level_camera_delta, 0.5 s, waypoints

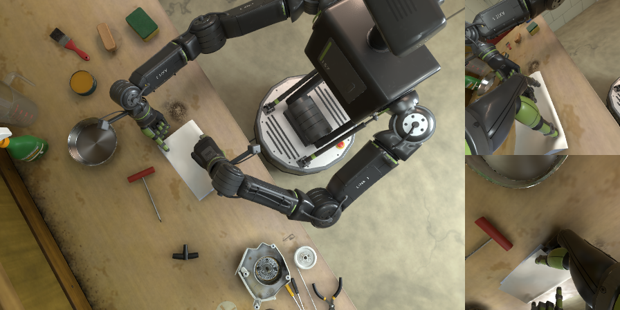R -209 1055 168, 58 42 -70, -27 91 33, 0, tips 17 42 126, 16 55 126, 6 45 62, -10 43 56, -22 42 51. L -59 1038 150, 4 100 3, 64 0 -77, 72, tips 15 12 123, 15 -106 123, 6 -44 75, -10 -40 66, -21 -39 60. Camera 1072, 0 99 13, 100 0 0

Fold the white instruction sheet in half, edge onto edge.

R500504500500500500501t499519493i503484494m500500500r500500500l501499501 L511524491500501499499t500500500i500500500m500500500r500500500l500500500
